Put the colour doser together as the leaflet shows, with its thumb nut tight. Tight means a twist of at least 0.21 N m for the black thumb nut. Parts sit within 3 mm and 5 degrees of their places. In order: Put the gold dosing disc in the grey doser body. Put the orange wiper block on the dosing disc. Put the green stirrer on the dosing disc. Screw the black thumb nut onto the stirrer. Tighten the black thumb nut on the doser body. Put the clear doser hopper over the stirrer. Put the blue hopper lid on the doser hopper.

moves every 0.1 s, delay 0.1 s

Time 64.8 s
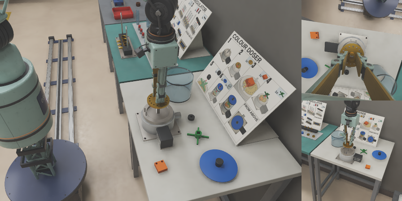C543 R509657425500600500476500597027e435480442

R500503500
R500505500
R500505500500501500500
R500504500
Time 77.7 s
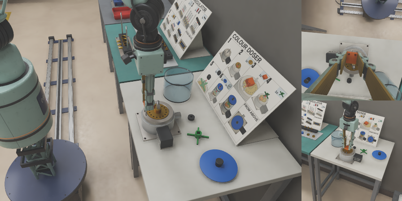C543 R498662421500600500479500598035e433479439

R499515505501498500500
R500509501
hold
hold
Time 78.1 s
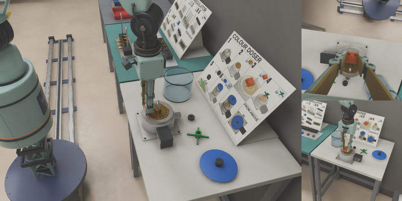C543 R498667422499600501477499597035e436482438

hold
R500501500
hold
R501502500
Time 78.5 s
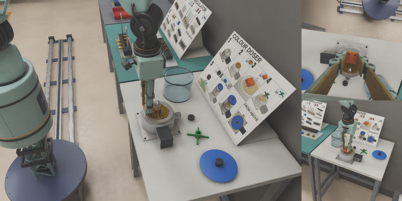C543 R498667422500600501477499597035e436482438

R500503500
R500504500
R500505500
R500505500
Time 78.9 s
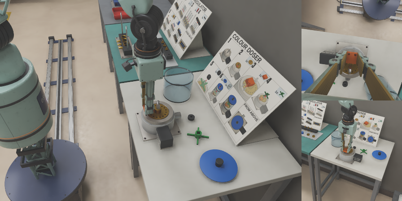C543 R498668422499600501477499597035e438483438

R500505500
R500504500
R501505500
R501505500
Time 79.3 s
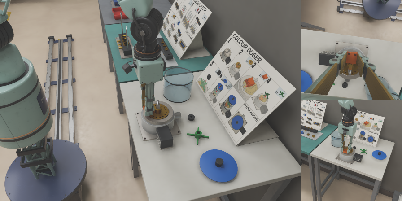C543 R498670422500600501477499597035e439484438

R500505500
R500504500
R500504500
R500503500
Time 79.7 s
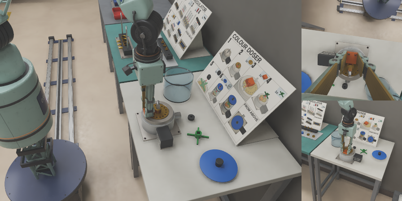C543 R498672422499600500477499597035e440485437

R500503500
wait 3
R500504500
R500505500
hold
R499507500
hold
R499508499
hold
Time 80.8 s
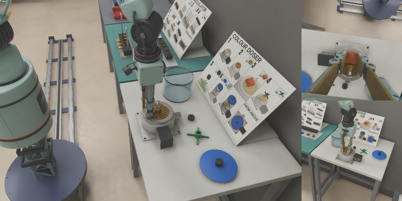C543 R498672422500600500477500597035e440485437

hold
R499504500
R500501500500500500515
R500501500500500500513
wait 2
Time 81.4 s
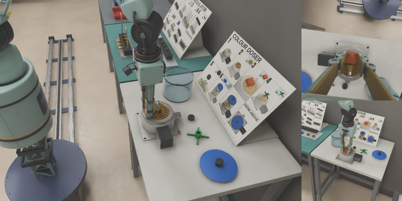C543 R498672422499600500477500597047e441485437

hold
R500499500
hold
hold
hold
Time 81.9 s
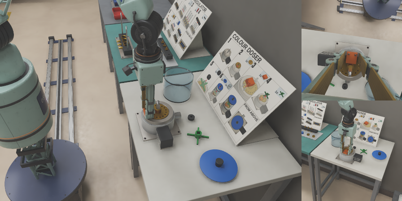C543 R498672422500600500477500597048e440485437

R500494500
R500487499
R500478500
R501472500
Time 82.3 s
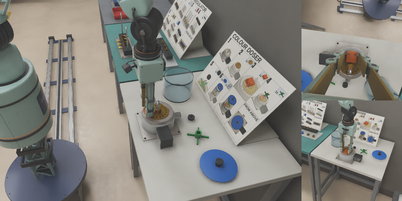C543 R498667422500600500477500597048e437482438

R501463500
R503459499
R514464496500503501500
R528474492500507501500
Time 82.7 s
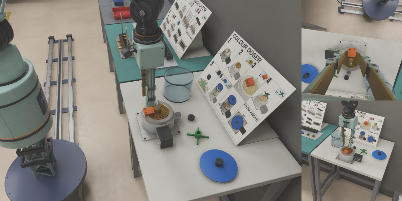C543 R500651422500600500478500598048e427475441

R538490489501510501500
R541501487501510501500
R544508486500511500500
R545509487499511499500
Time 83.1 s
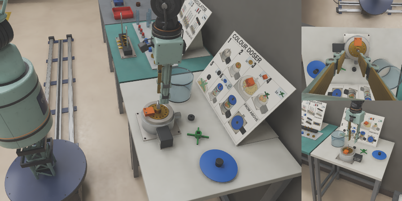C543 R517650417498600501493499600048e436481438

R544508487499511499500
R544509487500510498500
R544511487500510498500
R542513487499511498500
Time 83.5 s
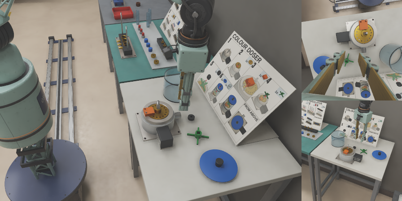C543 R535653411498600502508499600048e448492434

R538521488499510498500
R531530490499507498500
R519538494499504498500
R510543498
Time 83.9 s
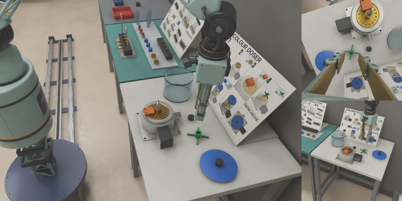C543 R548664407497600501519499598048e460504431

R504541500
R502534500
R501525501
R500518501
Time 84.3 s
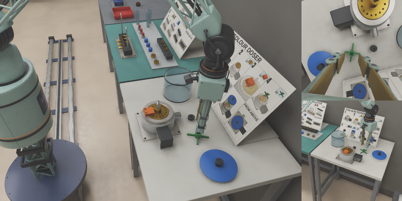C543 R549678407498600501519500598048e467512430

R500509500
hold
R500500500
hold
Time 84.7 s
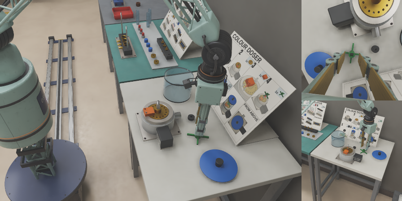C543 R549680407499600500519500598048e467512429

hold
hold
R500503500
R500506500500501500497
R500511499
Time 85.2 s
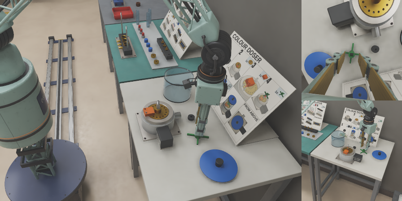C543 R549681407499600500519500598048e468513429

R500513499500500500495
R500514500
R500513500
R500511500
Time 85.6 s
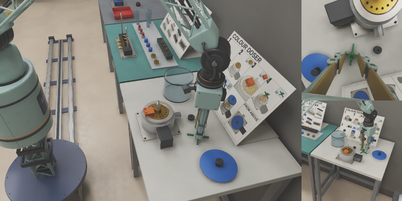C543 R549687407499600501519500598043e470516429

R500509500
hold
R500501500
hold
